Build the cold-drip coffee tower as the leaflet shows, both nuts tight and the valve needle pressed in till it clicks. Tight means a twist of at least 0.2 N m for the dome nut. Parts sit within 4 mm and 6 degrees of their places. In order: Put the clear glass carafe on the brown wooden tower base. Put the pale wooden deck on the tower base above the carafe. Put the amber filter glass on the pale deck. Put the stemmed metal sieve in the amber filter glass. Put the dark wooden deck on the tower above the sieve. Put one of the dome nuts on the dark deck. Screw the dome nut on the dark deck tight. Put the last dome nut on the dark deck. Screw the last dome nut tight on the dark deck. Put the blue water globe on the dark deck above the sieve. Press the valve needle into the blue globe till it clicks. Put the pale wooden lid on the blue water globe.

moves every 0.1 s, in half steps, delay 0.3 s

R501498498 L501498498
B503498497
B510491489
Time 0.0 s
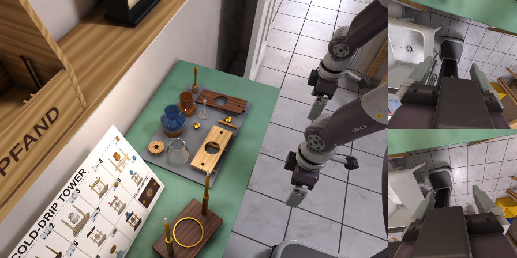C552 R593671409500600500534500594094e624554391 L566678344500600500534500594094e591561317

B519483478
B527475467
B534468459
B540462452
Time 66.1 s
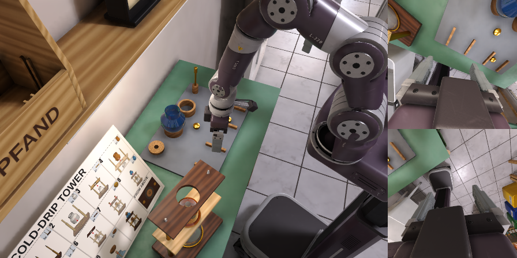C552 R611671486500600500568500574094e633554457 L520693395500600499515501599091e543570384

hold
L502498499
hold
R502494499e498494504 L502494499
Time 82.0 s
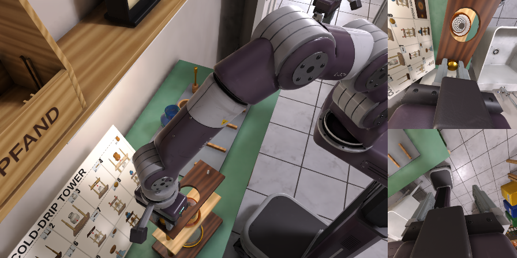C552 R611657486500600500568500574094e633540457 L485665317500600500585500447025e533562337

L503500500500500500500
hold
L503498500
hold
hold
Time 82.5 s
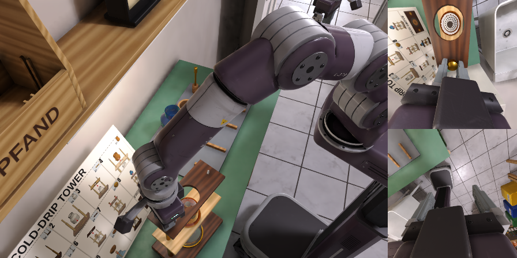C552 R611657486500600500568500574094e633540457 L484665317500600500560500420025e533562337

hold
L503498500500454500514
L504500499500408500510
L503500500500394500500
L503498500500392500500
L503498500500392500500
L504498502498394501500
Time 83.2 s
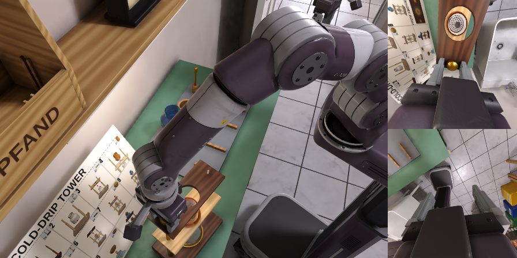C552 R611657486500600500568500574094e633540457 L484665317500600500577500436039e533562337

L504498502500394500500
L504496502500392500500
L503496500500394500500
L503498500500394500500
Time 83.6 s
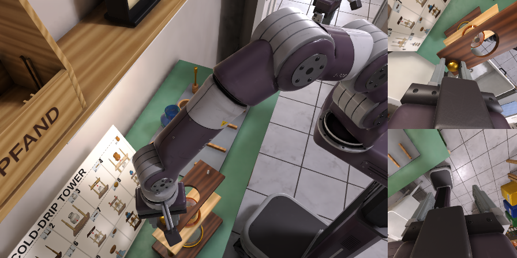C552 R611657486500600500568500574094e633540457 L485666317500600500597500524035e533562337

L503498500500394500500
L503498500500392500500
L504498502500394500500
L504496502500394500500
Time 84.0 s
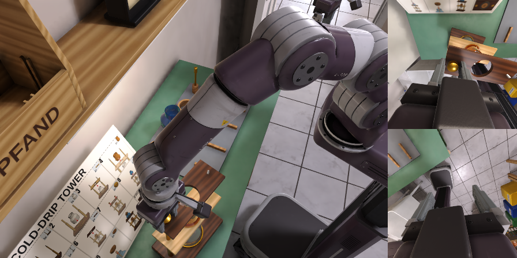C552 R611657486500600500568500574094e633540457 L485666317500600500549500587035e533562337

L504496502500392500500
L503498500500392500500
L503498500500394500500
L504498502500394500500
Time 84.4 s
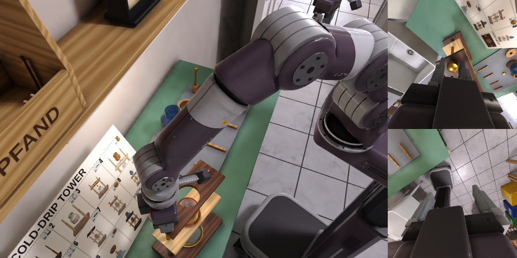C552 R611657486500600500568500574094e633540457 L485666317500600500469500595035e533562337

L504496502498394501500
L503496500498394501500
L504498499501394502500
L506498501501394502500
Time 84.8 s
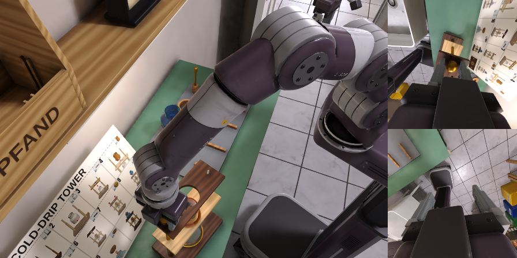C552 R611657486500600500568500574094e633540457 L485666317500600500409500542035e533562337

L504498502500394500500
L504498502500394500500
L503498500500392500500
L503498500500392500500
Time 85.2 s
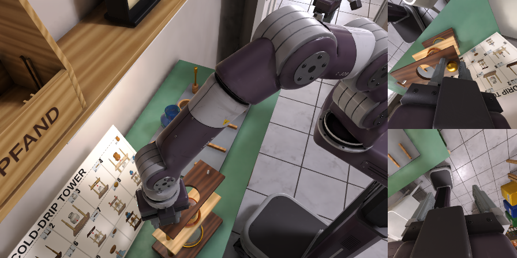C552 R611657486500600500568500574094e633540457 L485665317500600500408500462035e533562337

L501498502498392501500
L501498502498402501500
L503498500500440500500
hold
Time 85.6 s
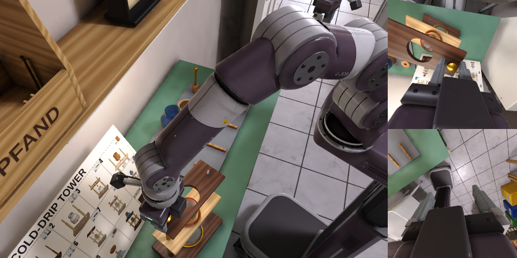C552 R611657486500600500568500574094e633540457 L485666317500600500456500410035e533562337

hold
hold
L504496502500546500481
L503496500500592500500
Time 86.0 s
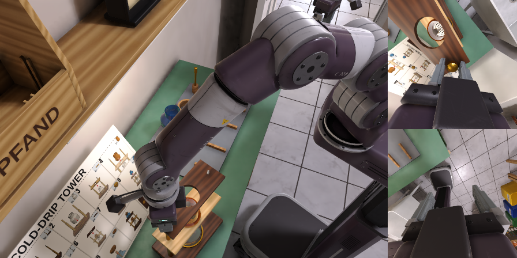C552 R611657486500600500568500574094e633540457 L485666317500600500512500401035e533562337

L503498500500606500500
L503498500500606500500
L504498502500608500500
L504498502500608500500
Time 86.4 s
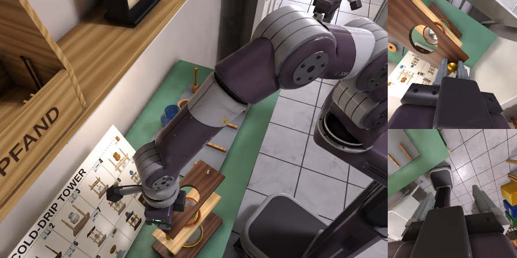C552 R611657486500600500568500574094e633540457 L485666317500600500488500401024e533562337

L504498502500606500500
L504498502500606500500
L504498502500608500500
L504498502500606500500
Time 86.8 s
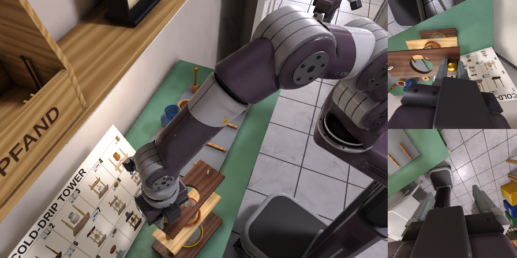C552 R611657486500600500568500574094e633540457 L485666317500600500414500450025e533562337

L504498502500606500500
L504498502500606500500
L506498501500608500500
L506498501502606499500
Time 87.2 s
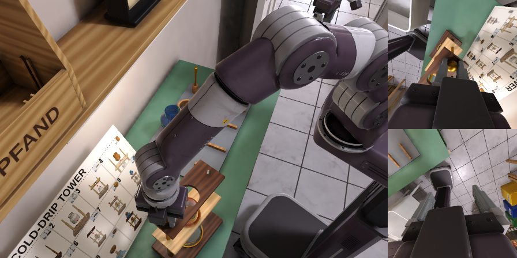C552 R611657486500600500568500574094e633540457 L485666317500600500404500529025e533562337

L506498501500606500500
L504498502500608500500
L506498501500608500500
L506498501500606500500
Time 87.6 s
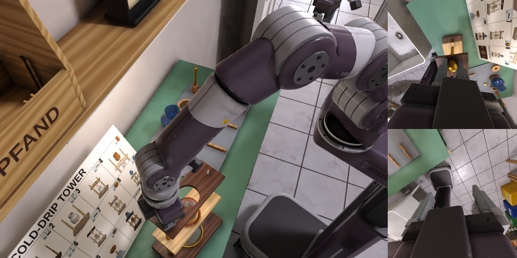C552 R611657486500600500568500574094e633540457 L485666317500600500456500590025e533562337

L506498501499606498500
L506498501499608498500
L506498501500606500500
L506498501500606500500
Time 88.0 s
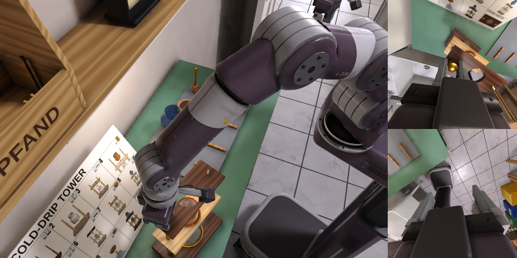C552 R611657486500600500568500574094e633540457 L485666317500600500526500597025e533562337

L506498501500608500500
L506498501500608500500
L504498499500606500500
L504498499500606500500
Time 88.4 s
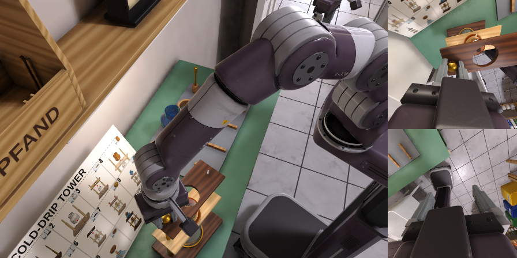C552 R611657486500600500568500574094e633540457 L485666317500600500593500537025e533562337

L504498499500606500500
L506500501500600500500
L506500501500562500500
hold
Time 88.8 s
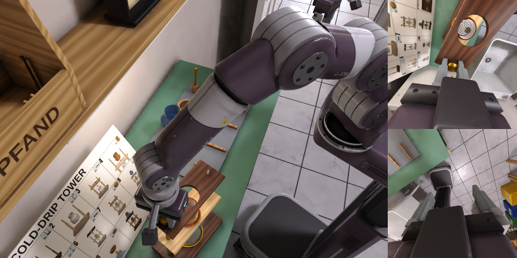C552 R611657486500600500568500574094e633540457 L485666317500600500594500467025e533562337

L506498501500502500500
hold
L506498501500492500515
L506498501500454500510
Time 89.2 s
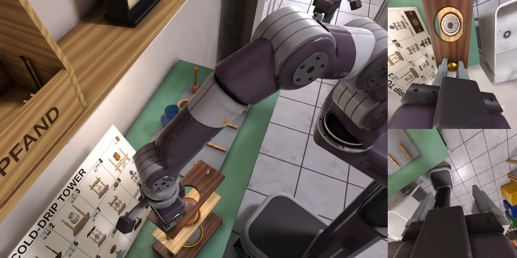C552 R611657486500600500568500574094e633540457 L485666317500600500560500420025e533562337

L503498500500414500500
L503498500500396500500
L503498500500392500500
L503496500500392500500
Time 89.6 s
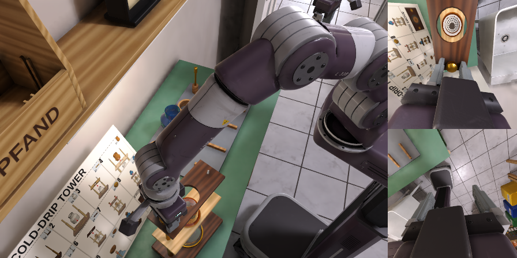C552 R611657486500600500568500574094e633540457 L485666317500600500566500425038e533562337

L503496500500394500500
L503498500500394500500
L503498500499394498500
L503498500499394498500
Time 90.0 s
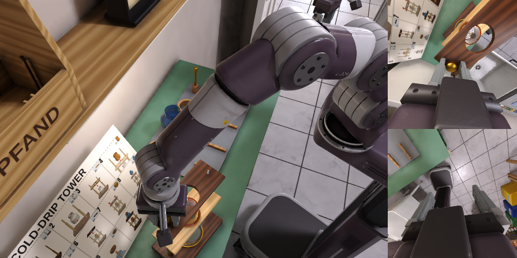C552 R611657486500600500568500574094e633540457 L485666317500600500600500504035e533562337

L504498502500392500500
L504496502500392500500
L503496500500394500500
L503496500500394500500
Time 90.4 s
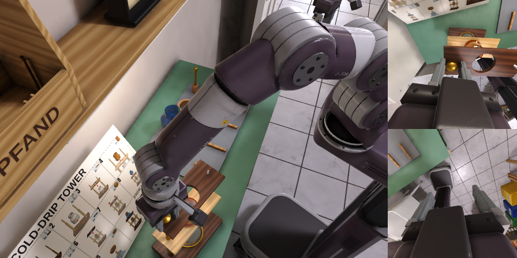C552 R611657486500600500568500574094e633540457 L485666317501600500573500568035e533563337

L503498500500392500500
L503498500500394500500
L503498500500394500500
L503496500498394501500
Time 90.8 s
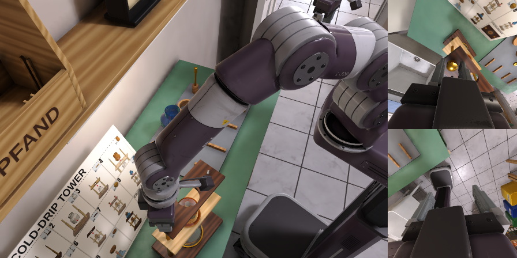C552 R611657486500600500568500574094e633540457 L485666317500600500499500600035e533562337

L504498502498394501500
L504498502501392502500
L503498500501392502500
L503498500500394500500
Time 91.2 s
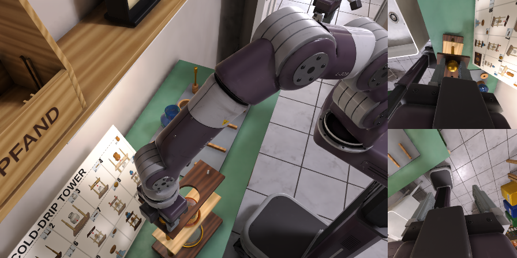C552 R611657486500600500568500574094e633540457 L485666317500600500420500560035e533562337

L503498500500394500500
L503496500500392500500
L503496500500394500500
L503498500498394501500
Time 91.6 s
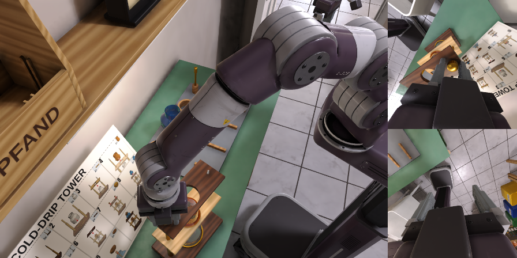C552 R611657486500600500568500574094e633540457 L485666317500600500400500491035e533562337

L503498500498394501500
L503496500500394500500
L503496500500400500500
L504498502500438500500
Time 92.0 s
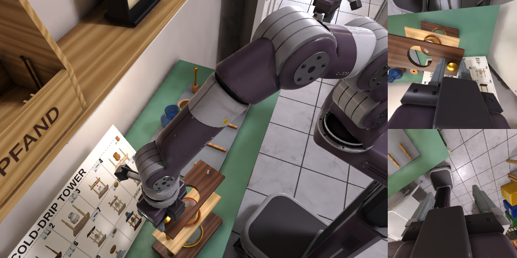C552 R611657486500600500568500574094e633540457 L485666317500600500438500421035e533562337

L504498502500480500500
hold
hold
L503498500500546500481
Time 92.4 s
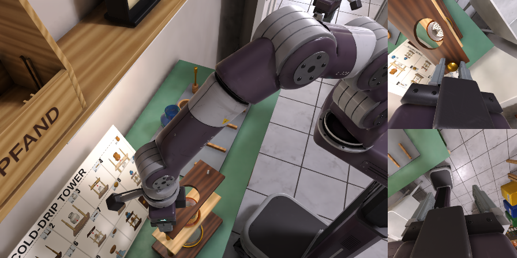C552 R611657486500600500568500574094e633540457 L485666318500600500511500401035e533562337

L503498500500592500500
L503500500500608500500
L503500500500606500500
L504498502500606500500
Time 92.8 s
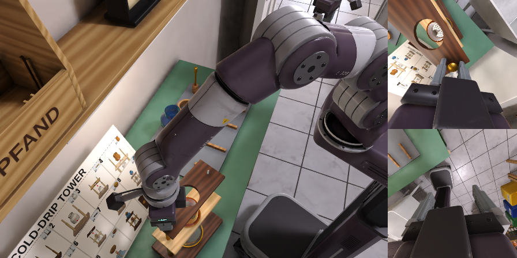C552 R611657486500600500568500574094e633540457 L485666317500600500499500400025e533562337

L504498502500608500500
L504498502500606500500
L505498503500608500500
L505498503500608500500
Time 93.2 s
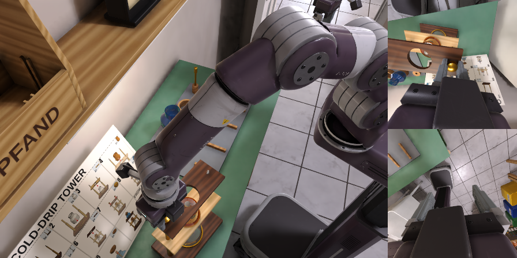C552 R611657486500600500568500574094e633540457 L485666317500600500433500425025e533562337

L505498503502608499500
L507498502502606499500
L507498502502606499500
L507498502500608500500
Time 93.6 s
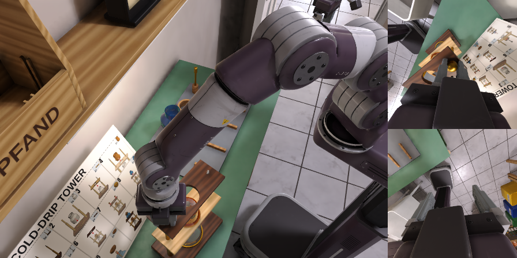C552 R611657486500600500568500574094e633540457 L484666317500600499400500499025e534562337

L508498501500606500500
L508498501502608499500
L508500501500606497500
L508500501499606498500
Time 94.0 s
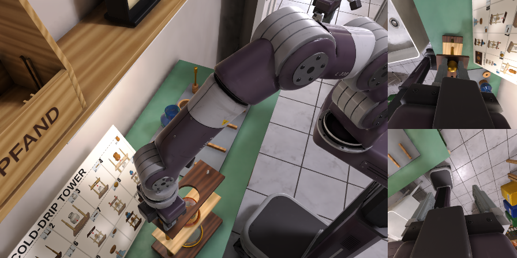C552 R611657486500600500568500574094e633540457 L484666317499600500439500579025e534562337

L508498501500608500500
L507498499500608500500
L507498499499608498500
L507500499499608498500
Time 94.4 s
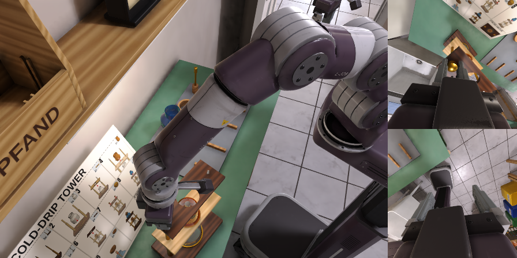C552 R611657486500600500568500574094e633540457 L484666317500600500506500600025e533562337

L507500499500606500500
L507500499500606500500
L506500498500606500500
L506500498500608500500
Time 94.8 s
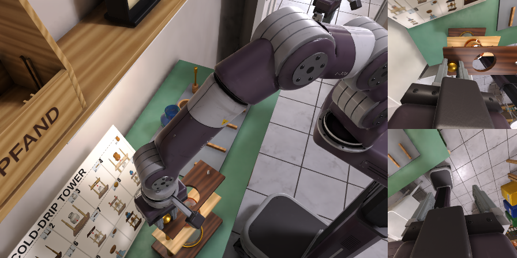C552 R611657486500600500568500574094e633540457 L484666318500600500584500555025e533563337

L506500498500608500500
L506498498500606500500
L506498498500600500500
L504498499500562500500
